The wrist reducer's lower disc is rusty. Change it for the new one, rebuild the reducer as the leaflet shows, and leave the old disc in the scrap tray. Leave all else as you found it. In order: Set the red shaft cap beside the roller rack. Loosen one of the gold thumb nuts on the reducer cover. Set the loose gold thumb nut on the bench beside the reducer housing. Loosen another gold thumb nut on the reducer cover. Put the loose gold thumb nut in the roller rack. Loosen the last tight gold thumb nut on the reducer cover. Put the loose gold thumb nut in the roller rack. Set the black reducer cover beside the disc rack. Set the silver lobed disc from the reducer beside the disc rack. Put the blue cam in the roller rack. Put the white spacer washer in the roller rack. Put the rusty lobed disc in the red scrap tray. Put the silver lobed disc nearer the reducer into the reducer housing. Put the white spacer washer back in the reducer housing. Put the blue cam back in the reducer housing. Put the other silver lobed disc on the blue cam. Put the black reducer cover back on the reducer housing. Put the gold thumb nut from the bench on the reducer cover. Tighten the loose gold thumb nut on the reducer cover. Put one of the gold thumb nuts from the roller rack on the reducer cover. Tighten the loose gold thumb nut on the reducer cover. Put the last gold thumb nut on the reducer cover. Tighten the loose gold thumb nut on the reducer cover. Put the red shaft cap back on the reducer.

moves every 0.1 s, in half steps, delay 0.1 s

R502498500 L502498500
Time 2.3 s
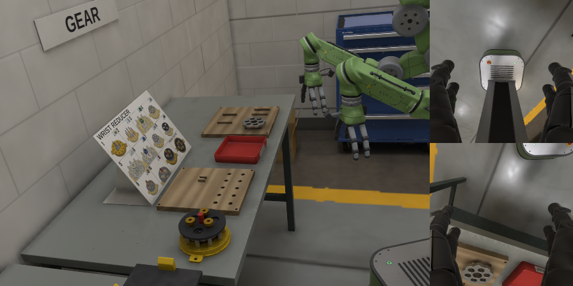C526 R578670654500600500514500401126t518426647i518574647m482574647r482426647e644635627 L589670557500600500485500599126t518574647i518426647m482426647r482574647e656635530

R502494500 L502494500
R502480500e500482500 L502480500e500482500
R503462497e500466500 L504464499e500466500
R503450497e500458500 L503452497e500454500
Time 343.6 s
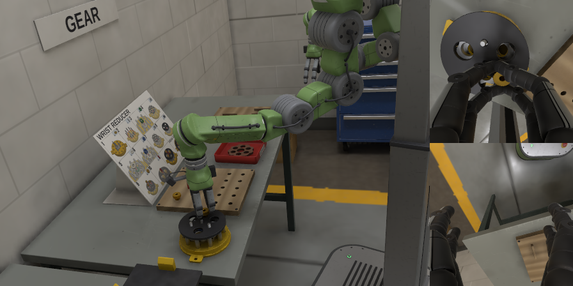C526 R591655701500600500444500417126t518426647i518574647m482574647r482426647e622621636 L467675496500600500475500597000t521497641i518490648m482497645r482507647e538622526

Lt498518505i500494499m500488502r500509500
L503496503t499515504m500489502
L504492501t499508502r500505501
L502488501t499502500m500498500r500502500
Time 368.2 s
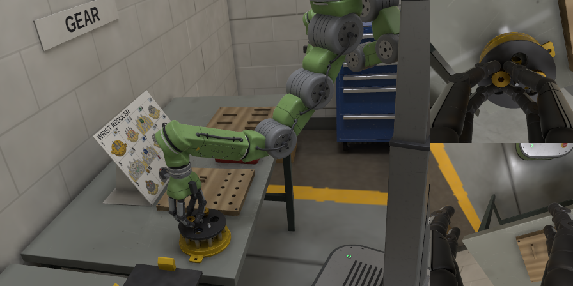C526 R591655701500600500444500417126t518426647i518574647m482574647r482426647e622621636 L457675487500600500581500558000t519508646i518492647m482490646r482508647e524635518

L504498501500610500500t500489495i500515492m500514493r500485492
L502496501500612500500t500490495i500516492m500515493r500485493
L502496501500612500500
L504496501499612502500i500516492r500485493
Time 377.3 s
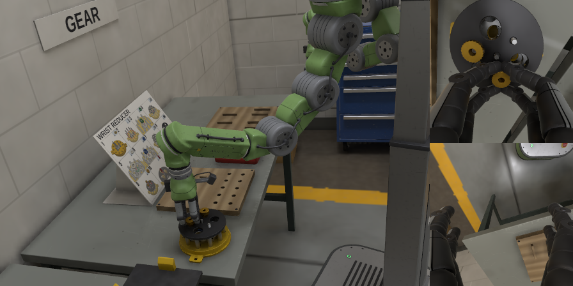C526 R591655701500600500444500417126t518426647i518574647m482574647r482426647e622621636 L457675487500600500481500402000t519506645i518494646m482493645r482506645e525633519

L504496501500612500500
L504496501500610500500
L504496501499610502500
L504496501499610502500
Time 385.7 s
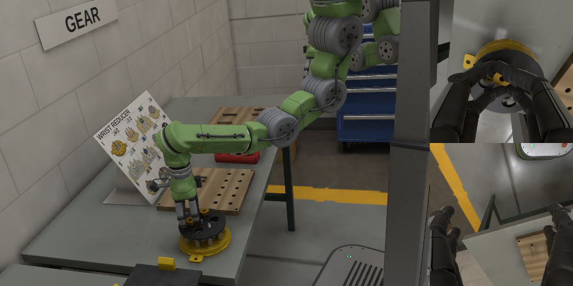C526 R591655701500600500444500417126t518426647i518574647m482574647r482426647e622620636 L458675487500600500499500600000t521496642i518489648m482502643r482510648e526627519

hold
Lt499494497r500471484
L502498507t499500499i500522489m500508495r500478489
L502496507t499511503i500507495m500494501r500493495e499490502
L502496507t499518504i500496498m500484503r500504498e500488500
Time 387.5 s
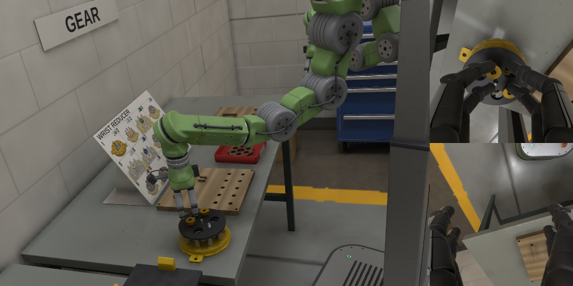C526 R591655701500600500444500417126t518426647i518574647m482574647r482426647e622620636 L456668494500600500467500594016t518516646i518484647m482483647r482516647e525624523

L480494567500404500500
L481496565500402500500
L481498565502402501500
L481498565502402501500
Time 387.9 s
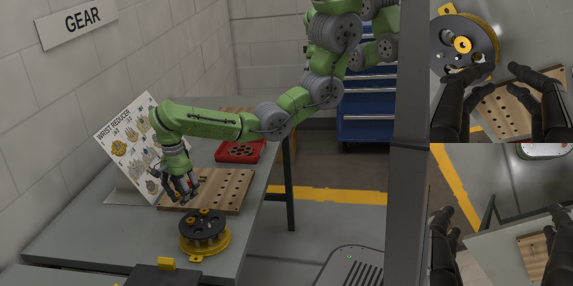C526 R591655701500600500444500417126t518426647i518574647m482574647r482426647e622620636 L451667506500600500417500556016t518516646i518484647m482483647r482516647e523626527

L483498564500402500500
L481496565500402500500
L481498565502402501500
L481500565502404501500
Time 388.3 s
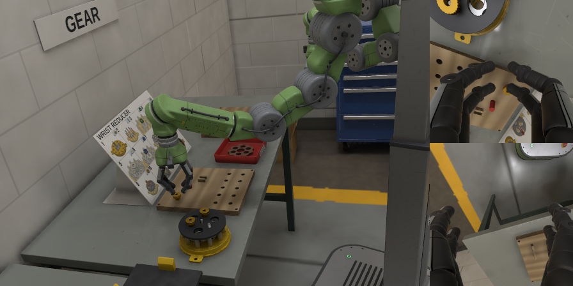C526 R591655701500600500444500417126t518426647i518574647m482574647r482426647e622620636 L447667521500600500401500484016t518516646i518484647m482483647r482516647e519628533

L483504566500404500500
L484516562500406500500
L484532554500416500500
L491550533502448501500
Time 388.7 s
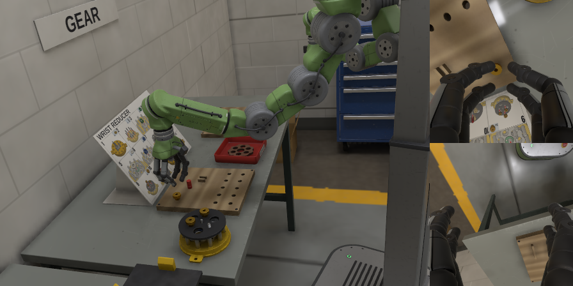C526 R591655701500600500444500417126t518426647i518574647m482574647r482426647e622620636 L442669535500600500437500422016t518516646i518484647m482483647r482516647e516629539

L499560512
L504540501
hold
L503498497499500502500
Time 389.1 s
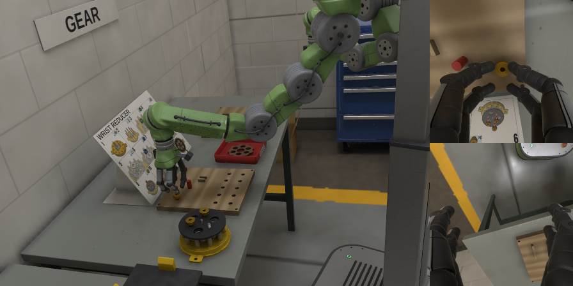C526 R591655701500600500444500417126t518426647i518574647m482574647r482426647e622620636 L441680540501600501457501410016t518516646i518484647m482483647r482516647e516632541

L502498499
hold
L502502501e498512499
L504516499
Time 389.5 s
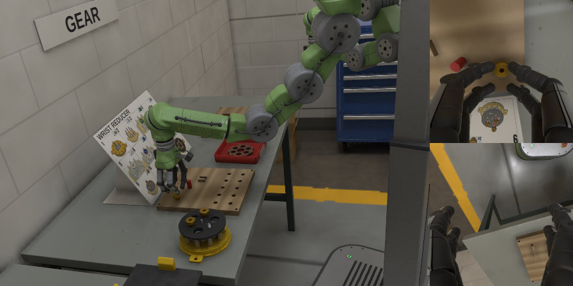C526 R591655701500600500444500417126t518426647i518574647m482574647r482426647e622620636 L441680540500600500457500410016t518516646i518484647m482483647r482516647e517632541

L505530497
L502528499
L504522501
L504510501
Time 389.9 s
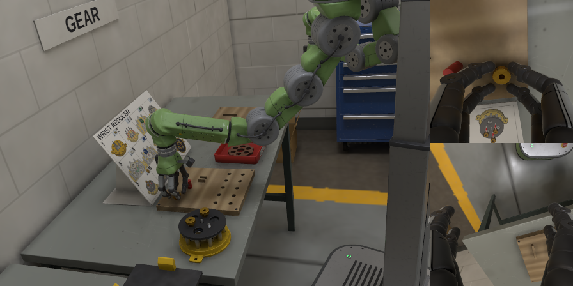C526 R591655701500600500444500417126t518426647i518574647m482574647r482426647e622621636 L441686539500600500457500410016t518516646i518484647m482483647r482516647e517635541

hold
hold
Lt500495500i500505500m500505500r500495500
hold
Lt500495500i500505500m500505500r500495500
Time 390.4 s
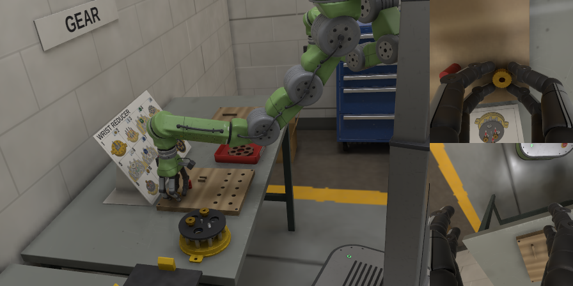C526 R591655701500600500444500417126t518426647i518574647m482574647r482426647e622621636 L441687540500600500457500410015t518515647i518484647m482484647r482515647e518635541

Lt500495500i500505500m500505500r500494500
Lt500495500i500505500m500505500r500495500
Lt500497500i500505500m500505500r500494500
Lt500498499i500503499m500503499r500497499
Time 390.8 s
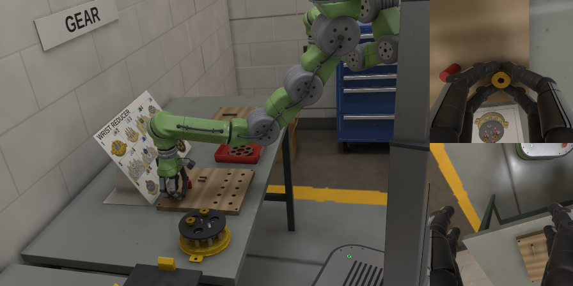C526 R591655701500600500444500417126t518426647i518574647m482574647r482426647e622621636 L441687539500600500457500410004t518509647i518489647m482490647r482509647e518635540

Lt500494497i500509496m500509496r500491496
Lt500490494i500514492m500514492r500485492
Lt500492496i500511494m500511494r500488494
Lt500493497i500511495m500510495
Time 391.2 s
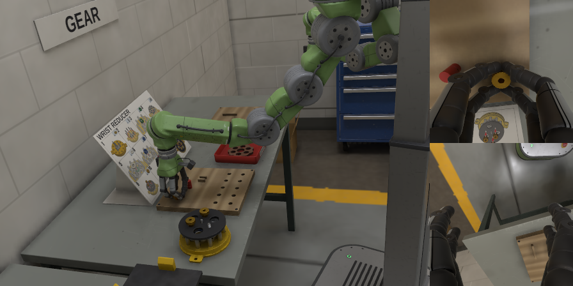C526 R591655701500600500444500417126t518426647i518574647m482574647r482426647e622621636 L441687540500600500457500410000t519506645i518493645m482493645r482506646e518635540

Li500510496m500510496
hold
hold
L502476501
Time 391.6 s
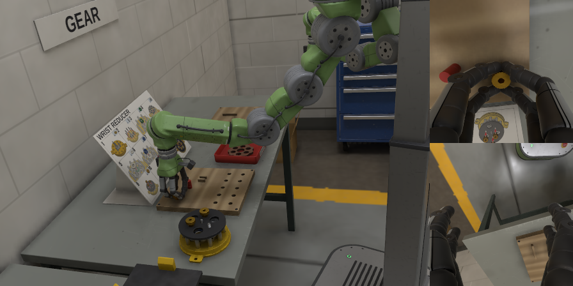C526 R591655701500600500444500417126t518426647i518574647m482574647r482426647e622621636 L441687540500600500457500410000t519506646i518493646m482493646r482506646e518635540

L502450499
L502422499500498500500t499493497i500511495m500511495r500489495
L506408493500490500500t499492496i500513494m500512494r500487494
L515426473500454500500t499491496i500514493m500514493r500486493
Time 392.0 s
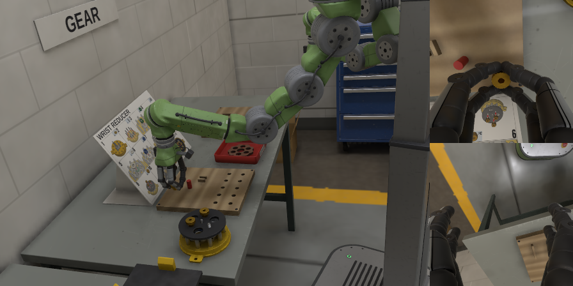C526 R591655701500600500444500417126t518426647i518574647m482574647r482426647e622621636 L441672539499600500460500408000t519506646i518493646m482493646r482506646e516632540

L527456451501416498500t499490496i500515493m500515493r500485493
L533476438501396498500
L535490437501392498500
L535496437501394498500i500515493
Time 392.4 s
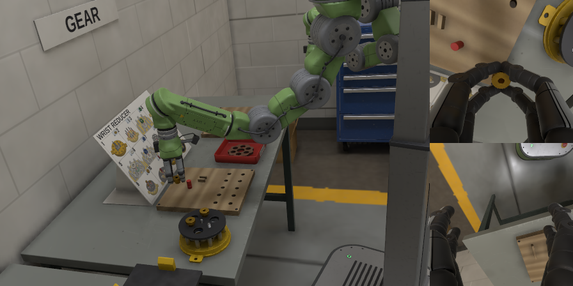C526 R591655701500600500444500417126t518426647i518574647m482574647r482426647e622621636 L448666527499600500530501405000t519505646i518493646m482494645r482506646e519631535

L535498439501396498500
L534498441498394499500
L534498441498394499500
L534498441500396500500
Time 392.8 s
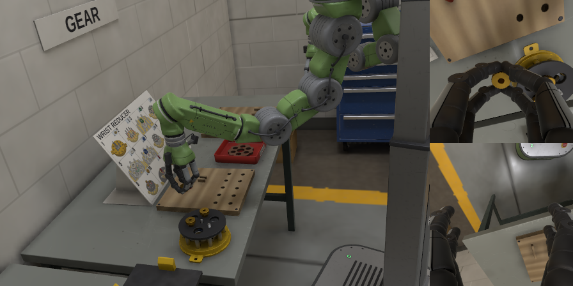C526 R591655701500600500444500417126t518426647i518574647m482574647r482426647e622621636 L454666515500600500585500448000t519505646i518493646m482494645r482506646e524631531

L534500441501396498500
L535498439501394498500
L535498439500394500500
L534498441498396499500
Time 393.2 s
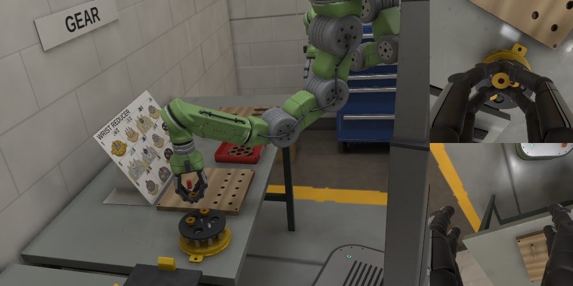C526 R591655701500600500444500417126t518426647i518574647m482574647r482426647e622621636 L462666500500600501594500535000t519505646i518493646m482494645r482506646e529631525

L534500441498396499500
L534506441500394500500
L531514444500400500500
L523522459498428499500
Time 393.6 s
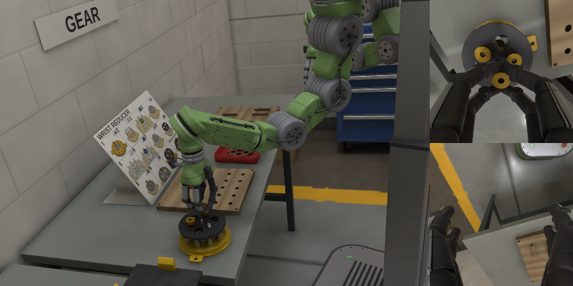C526 R591655701500600500444500417126t518426647i518574647m482574647r482426647e622621636 L468667488500600501549499587000t519505646i518493646m482494645r482506646e532632521

L514526477498458499500
L508516492500482500500
L504504499499496502500t500492496i500513494m500512494r500487494
Lt500494497i500511496m500510496r500489495e509470504
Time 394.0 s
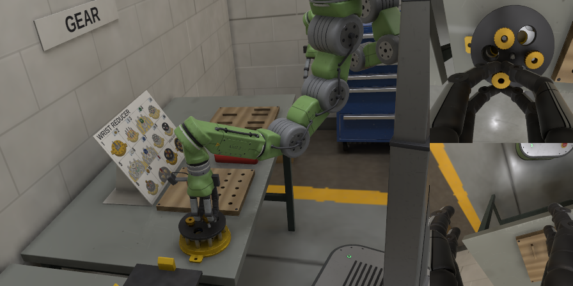C526 R591655701500600500444500417126t518426647i518574647m482574647r482426647e622621636 L470672483500600501522499597000t519505646i518493646m482494645r482506646e533636519

Le507468504
hold
Lt499493497i500511495
hold
L501498502
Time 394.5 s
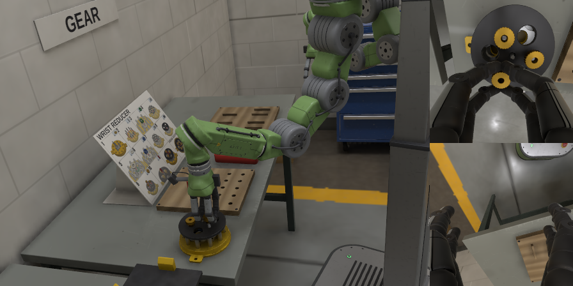C526 R591655701500600500444500417126t518426647i518574647m482574647r482426647e622621636 L470672483500600500523500597000t519506646i518493646m482493646r482506646e533637519

L499500502
L501502502
L502504501
L504508501
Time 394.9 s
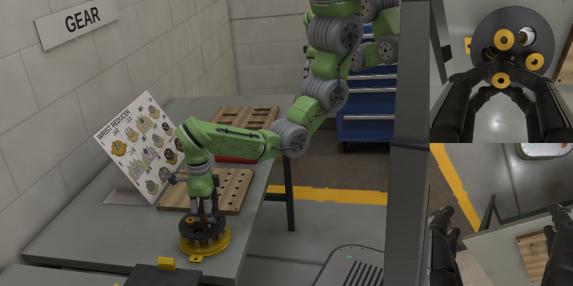C526 R591655701500600500444500417126t518426647i518574647m482574647r482426647e622621636 L470673484500600500523500597000t519506646i518493646m482493646r482506646e533637519

L502508501500500500500
L502508501
L502506501
L502504501i500512495m500512495r500488495
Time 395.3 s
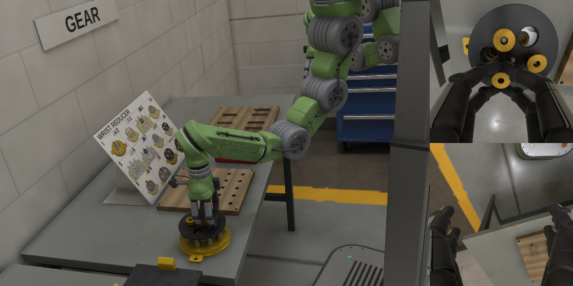C526 R591655701500600500444500417126t518426647i518574647m482574647r482426647e622621636 L470675484500600500523500597000t519506646i518493646m482493646r482506646e534638519

Lt499491496i500513494m500513494r500486494
Lt499490495i500515493m500515493r500485493
Li500516492r500484492
L502500501500508500500m500516492
L502498501501548498500
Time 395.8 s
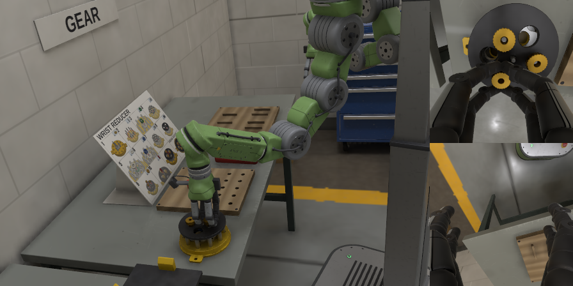C526 R591655701500600500444500417126t518426647i518574647m482574647r482426647e622621636 L470675484500600500523500597000t519505646i518494646m482494646r482506646e534638519

L502494501501592498500
L502494501500612500500i500514494m500514494r500486493
L502494501500616500500i500516492m500515492r500484492
L502494501500616500500
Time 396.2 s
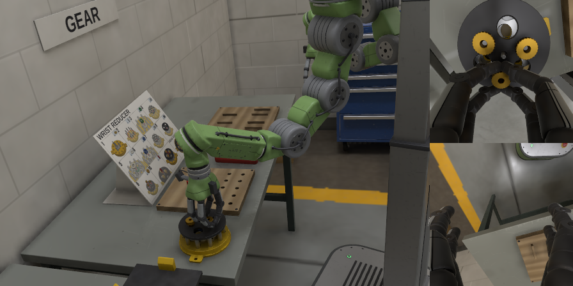C526 R591655701500600500444500417126t518426647i518574647m482574647r482426647e622621636 L470675484501600500580499560000t519505646i518493646m482494646r482506646e534636519

L502494501502616501500
L502494501502616501500
L502494501499616502500
L502494501499616502500m500515493
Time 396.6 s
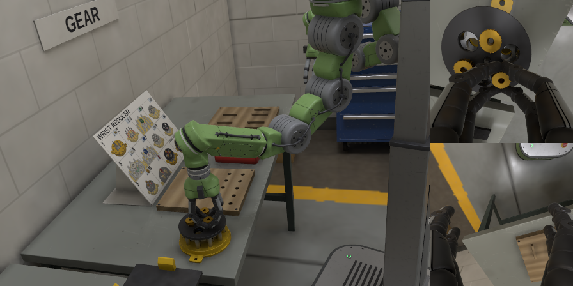C526 R591655701500600500444500417126t518426647i518574647m482574647r482426647e622621636 L470675483501600500597499476000t519505646i518493646m482494646r482506646e535633520

L502494501500614500500
L502494501500614500500
L502496501500616500500
L502496501500616500500
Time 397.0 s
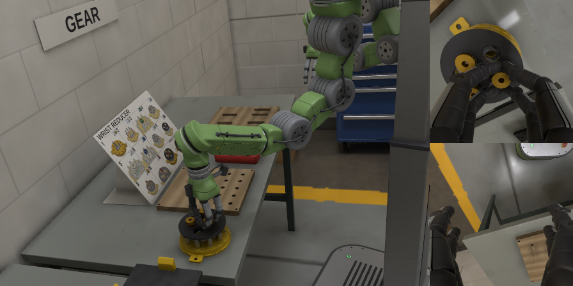C526 R591655701500600500444500417126t518426647i518574647m482574647r482426647e622621636 L470675483501600500553500415000t519505646i518493646m482494646r482506646e535631520

L502494501500616500500
L502494501500616500500
L502496501500616500500
L502494501499616502500
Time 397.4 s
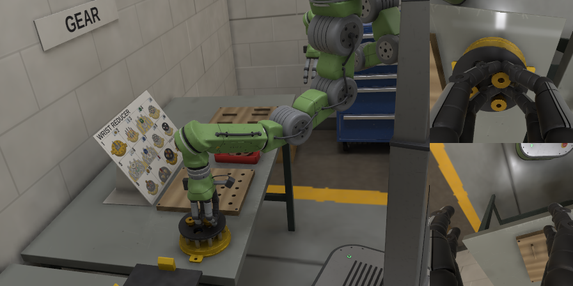C526 R591655701500600500444500417126t518426647i518574647m482574647r482426647e622621636 L470675483501600500467500405000t519505646i518493646m482494646r482506646e536627520

L504494501501616502500
L504496501500616500500
L502496501500616500500
L502494501500614500500
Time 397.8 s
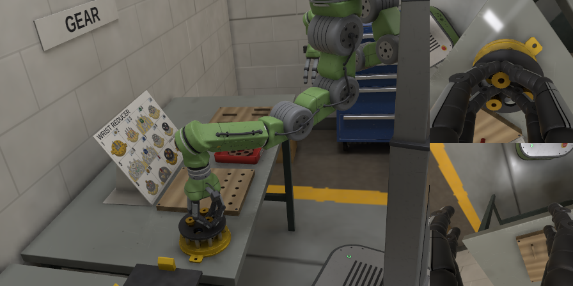C526 R591655701500600500444500417126t518426647i518574647m482574647r482426647e622621636 L470675484500600500406500466000t519505646i518493646m482494646r482506646e537624521

L504494501500614500500
L502496501500616500500
L502496501500616500500
L502494501501616502500
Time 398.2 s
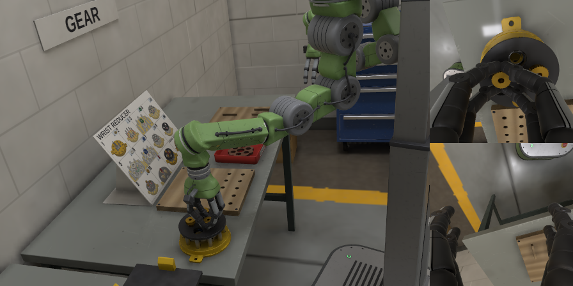C526 R591655701500600500444500417126t518426647i518574647m482574647r482426647e622621636 L470675484501600500420501560000t519505646i518493646m482494646r482506646e537619521

L502496501502608501500
L502496501500568500500m500515492
hold
hold
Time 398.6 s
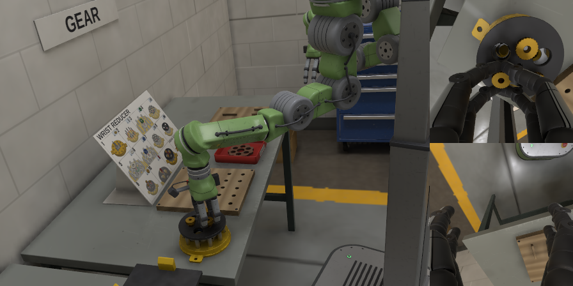C526 R591655701500600500444500417126t518426647i518574647m482574647r482426647e622621636 L470675484501600500471500596000t519505646i518493646m482494646r482506646e537617521

hold
L502494501t499492496i500514493m500513493r500486493
L502490501500492500500t499499498i500505497m500504497r500495497
L502484501500454500500t499507500i500495500m500495500r500505500
L502476501499414502500t500509500i500492500m500492500r500509500
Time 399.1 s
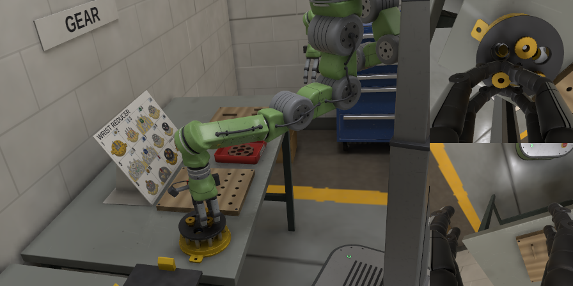C526 R591655701500600500444500417126t518426647i518574647m482574647r482426647e622621636 L470675484501600500464500593000t519507646i518493646m482493646r482506646e537617521

Re500502500 L504478501499396502500t500509501i500491501m500492501r500510501e500490500
L504492501500390500500t500505501i500493501m500494500r500508500
L504502499500390500500i500497500m500497500r500503500
L502502499500392500500t500499500m500499500
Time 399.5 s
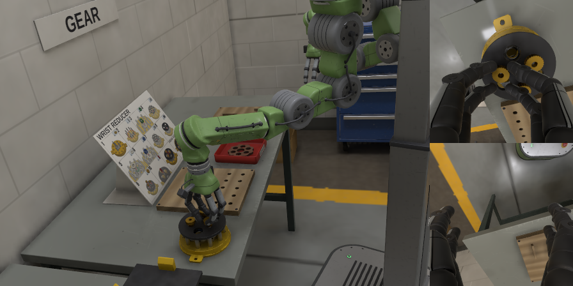C526 R592655701500600500444500417126t518426647i518574647m482574647r482426647e622621636 L470672484500600500408500539015t519516647i518484647m482484647r482516647e537618521

L502500501501392498500t500499500i500501500m500501500r500499500
L502500501501390498500
L504498501500390500500r500499500
L504498499500392500500
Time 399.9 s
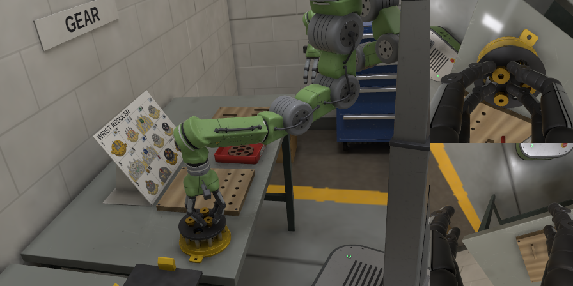C526 R591655701500600500444500417126t518426647i518574647m482574647r482426647e622621636 L470672484500600500409500458014t518515647i518485647m482485647r482516646e536622521

L504498501500392500500
L502498501498392499500
L502498501500392500500
L502498501500392500500
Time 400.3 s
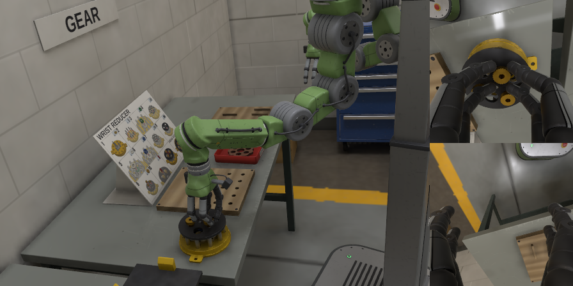C526 R591655701500600500444500417126t518426647i518574647m482574647r482426647e622621636 L470672484500600500470500405014t518515647i518485647m482485647r482515646e536626520

L502498499500390500500
L502498501500392500500
L504498501500392500500
L502498501500392500500
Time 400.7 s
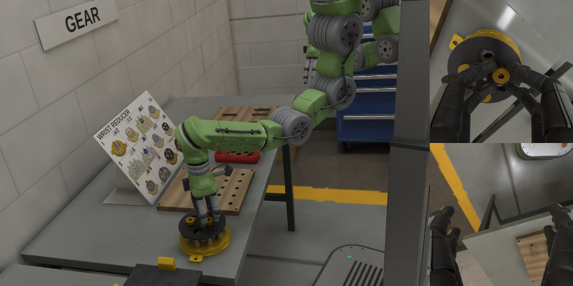C526 R591655701500600500444500417126t518426647i518574647m482574647r482426647e622621636 L470672484500600500550500413014t518515647i518485647m482485646r482515646e535629520

L502498501500392500500
L502498501500390500500
L502500501500392500500
L502498499500392500500
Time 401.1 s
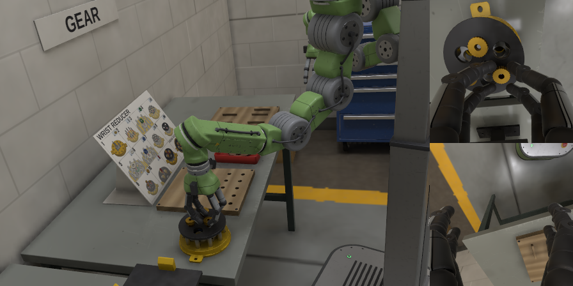C526 R591655701500600500444500417126t518426647i518574647m482574647r482426647e622621636 L470672484500600500595500469014t518515647i518485647m482485646r482515646e534632520

L504498499500392500500
L504498501500392500500
L502498501498390501500
L502500501498392499500
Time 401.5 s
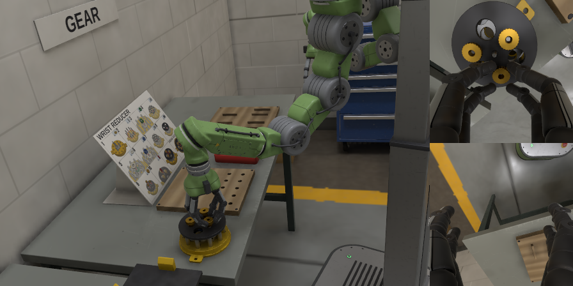C526 R591655701500600500444500417126t518426647i518574647m482574647r482426647e622621636 L470672483500600500581500559014t518515647i518485647m482485646r482515646e533636519

L502506501500392500500
L502514501499398502500
L504510501499438502500
L504502501500480500500
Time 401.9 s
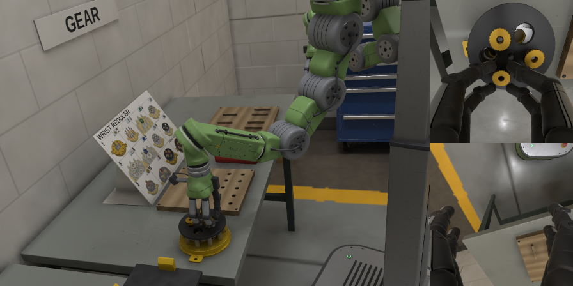C526 R591655701500600500444500417126t518426647i518574647m482574647r482426647e622621636 L470674484500600500523500597014t518515647i518485647m482485646r482515646e533639519

hold
hold
hold
L502502499500500500500t500498500i500503500m500503500r500498500
Lt500496500i500505500m500505500r500495500
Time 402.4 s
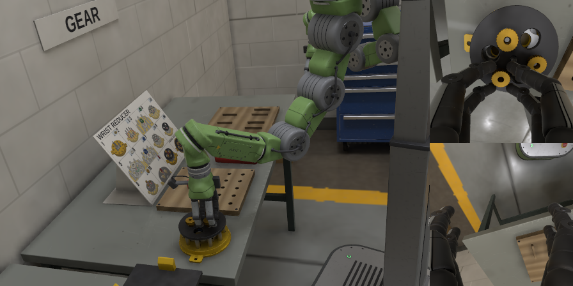C526 R591655701500600500444500417126t518426647i518574647m482574647r482426647e622621636 L470674484500600500514500599014t519514646i518485647m482485647r482515646e533639519

Li500505500
Lt500495500i500505500m500505500r500495500
Lt500495500i500505500m500505500r500495500
L502496501500508500500t500498500i500506500m500505500r500495500
